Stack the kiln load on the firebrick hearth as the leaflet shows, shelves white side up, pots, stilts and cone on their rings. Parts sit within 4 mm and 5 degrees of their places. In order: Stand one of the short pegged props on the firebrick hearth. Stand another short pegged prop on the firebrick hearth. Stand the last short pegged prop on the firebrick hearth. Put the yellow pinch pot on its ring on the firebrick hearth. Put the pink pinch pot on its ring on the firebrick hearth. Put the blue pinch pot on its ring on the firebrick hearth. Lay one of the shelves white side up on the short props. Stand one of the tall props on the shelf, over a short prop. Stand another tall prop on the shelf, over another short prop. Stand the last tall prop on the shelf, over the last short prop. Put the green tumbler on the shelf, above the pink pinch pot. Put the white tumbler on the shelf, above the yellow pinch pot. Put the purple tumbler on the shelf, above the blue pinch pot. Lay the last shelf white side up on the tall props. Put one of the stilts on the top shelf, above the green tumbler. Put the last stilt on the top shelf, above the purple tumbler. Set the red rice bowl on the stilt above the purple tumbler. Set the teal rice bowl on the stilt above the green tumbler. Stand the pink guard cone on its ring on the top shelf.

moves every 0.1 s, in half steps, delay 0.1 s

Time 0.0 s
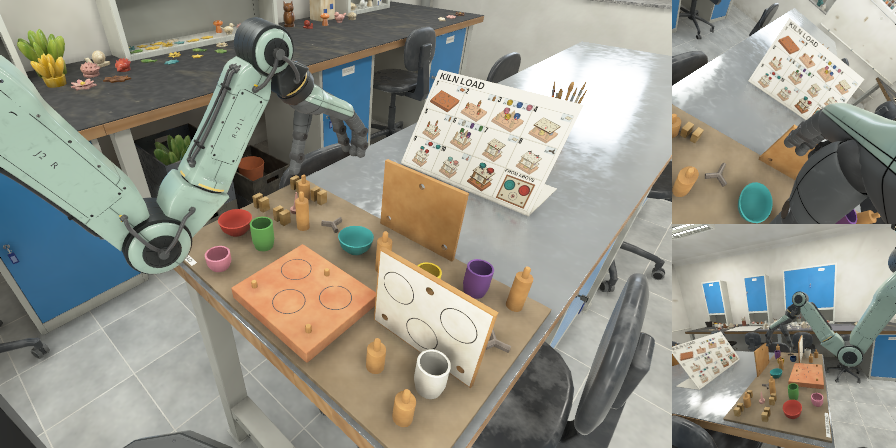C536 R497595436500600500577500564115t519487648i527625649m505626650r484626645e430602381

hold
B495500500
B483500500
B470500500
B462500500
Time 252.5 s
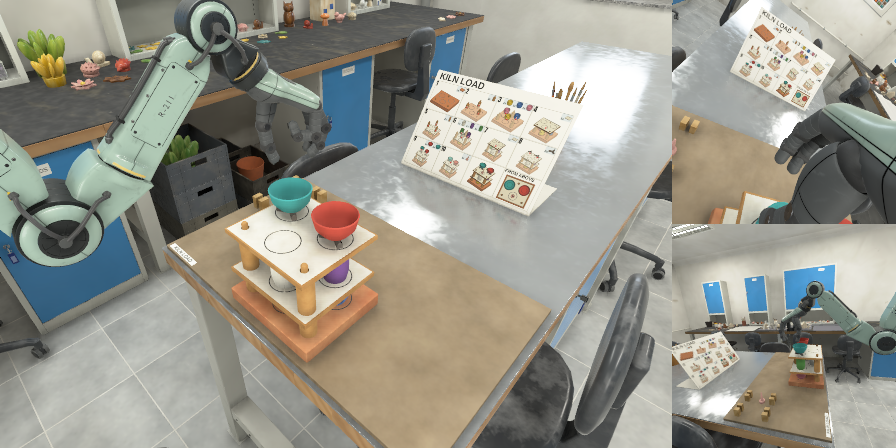C536 R483586429501600501584499554047t519523649i531589650m508588650r486548579e408583366

R500510558500464500500t500509500i500489500m500488500
R501512560502464499500t500510500i500489500m500493500
R499518561502464499500t500510500i500493500m500494500
R498526563500464500500t500500499i500498499m500498499
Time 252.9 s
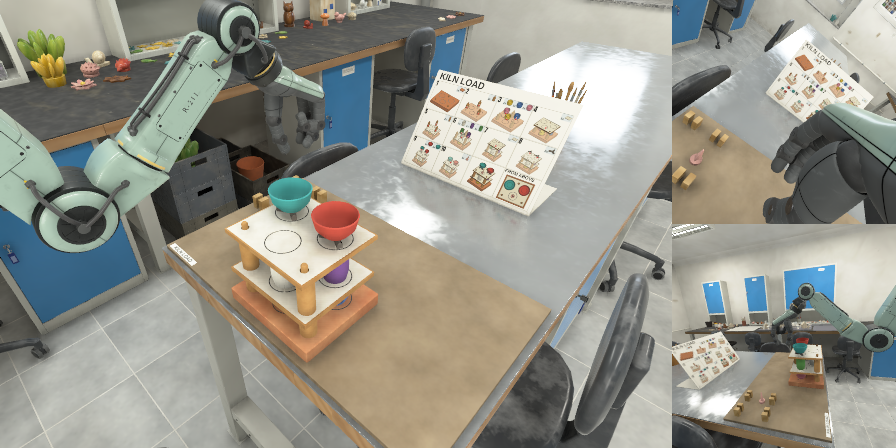C536 R483589442501600500566500575023t519534649i531576650m508576650r486548579e412580371

R496540566501464502500t500503499i500496499m500495499r500500499
R496552566502464501500t500501500i500498500m500498500r500500501
R493562560502464501500t500503500
R491570555502464501500t500503500r500500501
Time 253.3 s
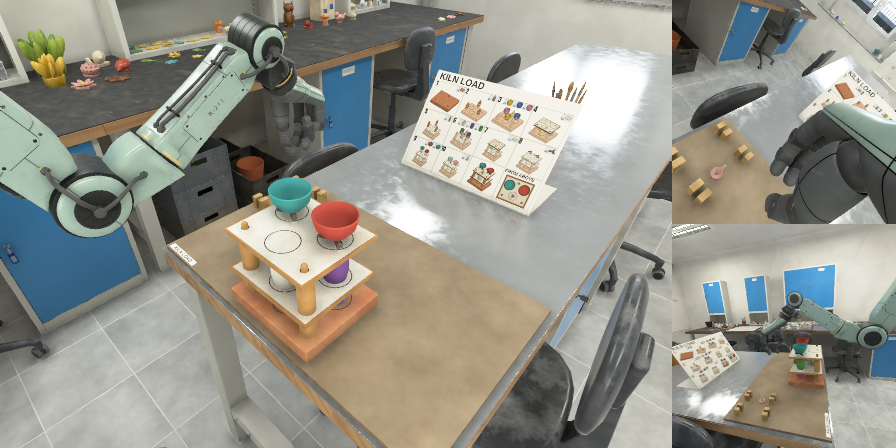C536 R482598454500600499545501589018t519536648i531573650m508573650r486548579e415578374

R491570546504464501500i500498499m500499499
R491566540508466500500t501506499i499496499m500497499r500500497
R491562534508466500500t500501500i500501500m500501500r500500499
R492558529508464498500t500501500i499500500m500499500
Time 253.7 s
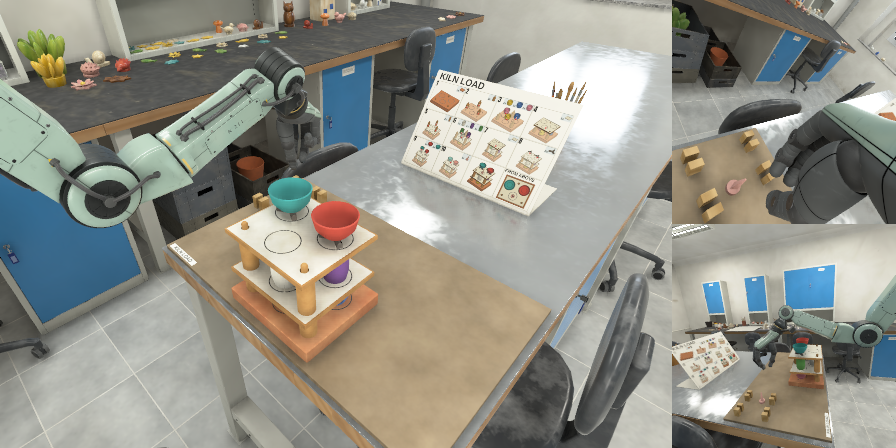C536 R480614466499600502516498599012t520540648i530571649m508571649r486548578e418576378

R494556529508464498500t499499501i500502501m500502501r500500502
R493558527506466500500m500501500r500500501
R495554524506468500500i501501500
R494552521506470500500
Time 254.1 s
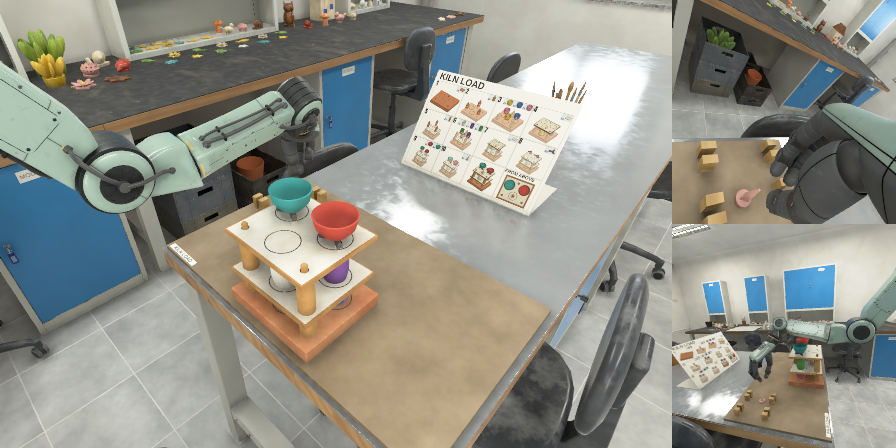C536 R478626472498600506489494599015t519539649i530573650m508573650r486548580e423571382

R496544514506478498500
R498534507504486499500
R499518502
hold
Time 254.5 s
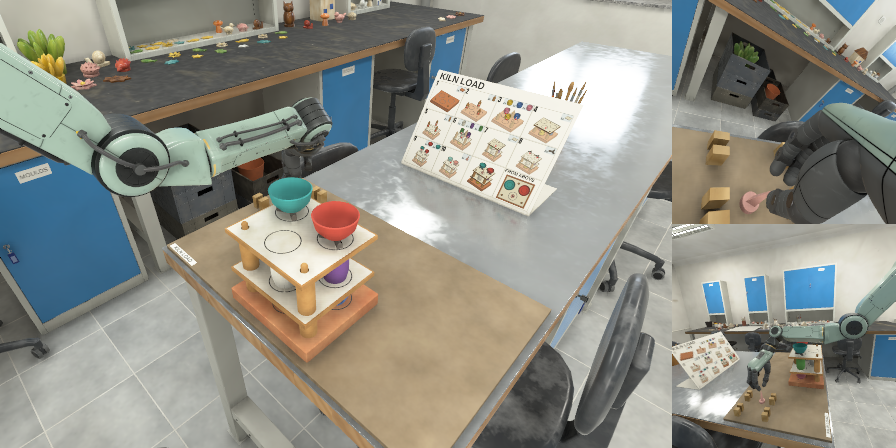C536 R478634475498600508477492597015t519539649i531573650m508573650r486548580e427568385

hold
hold
R500502500
R500512500
